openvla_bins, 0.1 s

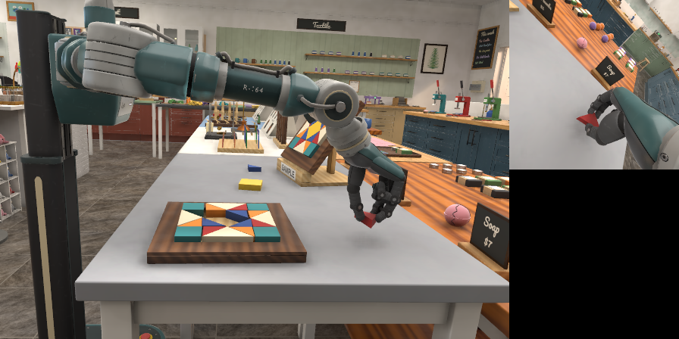R 206 80 653, -5 97 22, 96 -1 27, 16, tips 16 32 123, 24 63 125, 6 63 125, -10 40 61, -21 40 55. Base. Camera 261, 5 -97 -22

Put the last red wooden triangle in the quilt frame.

109 123 128 128 118 126 2 128 128 128 128 128 128 128 128 128 128 128 127 128 128 128 128 128 128
